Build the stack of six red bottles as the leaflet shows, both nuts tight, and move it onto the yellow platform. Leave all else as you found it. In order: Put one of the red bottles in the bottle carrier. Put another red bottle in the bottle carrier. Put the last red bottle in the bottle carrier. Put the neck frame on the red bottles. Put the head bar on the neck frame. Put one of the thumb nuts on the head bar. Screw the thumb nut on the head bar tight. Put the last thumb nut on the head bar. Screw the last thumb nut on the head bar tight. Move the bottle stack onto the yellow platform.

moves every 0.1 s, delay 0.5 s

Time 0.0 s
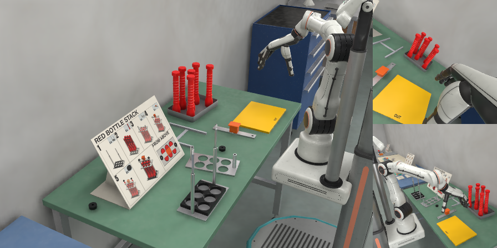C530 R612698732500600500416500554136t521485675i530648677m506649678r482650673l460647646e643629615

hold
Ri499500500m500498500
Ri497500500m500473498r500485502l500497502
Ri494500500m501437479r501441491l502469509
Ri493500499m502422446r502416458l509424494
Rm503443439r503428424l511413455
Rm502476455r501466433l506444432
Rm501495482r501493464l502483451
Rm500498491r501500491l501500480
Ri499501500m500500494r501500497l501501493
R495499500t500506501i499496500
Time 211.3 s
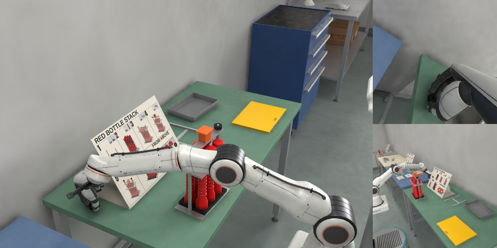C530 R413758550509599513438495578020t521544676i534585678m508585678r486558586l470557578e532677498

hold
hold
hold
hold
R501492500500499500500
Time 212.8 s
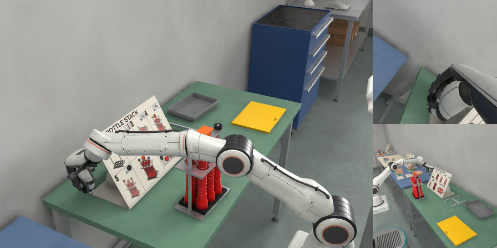C530 R411732546506599516421495561020t521543676i534585678m509585678r486561580l469560572e537668497

R541474499498474500500
R543478499498474499500
R544482499498474499500
R546484499498474499500
R549483498498473499500
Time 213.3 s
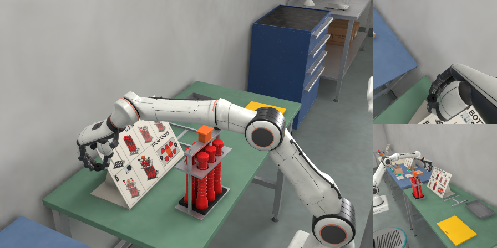C530 R426709546498599517402494519020t520543676i534585678m509585678r486561580l469560572e557647499

R550483499498472498500
R551482500498471498500
R550483501497472498500
R551483502498473497500
R552484502498475497500
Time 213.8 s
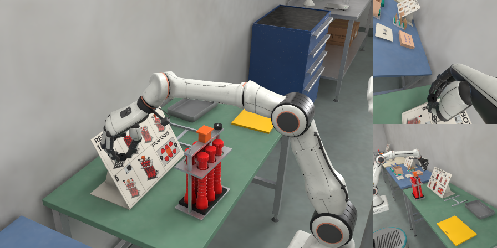C530 R449698545489598514405494470020t520543676i534584678m509585678r486561580l469560572e575636500

R553485500498477497500
R551487499498479496500
R546489500498483496500
R539491500498487496500
R532495499499490496500
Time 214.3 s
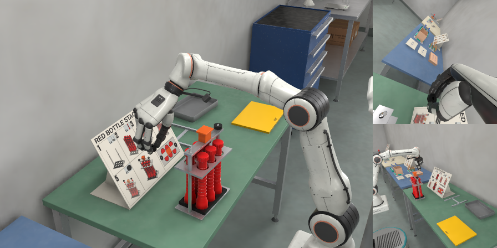C530 R475689544483598508433494426020t520543676i534584678m509585678r486561580l469560572e584633502

R523498498499493497500
R514500499499496497500
R507502500
hold
R502501500t503527491i498488496m499487494r499501499
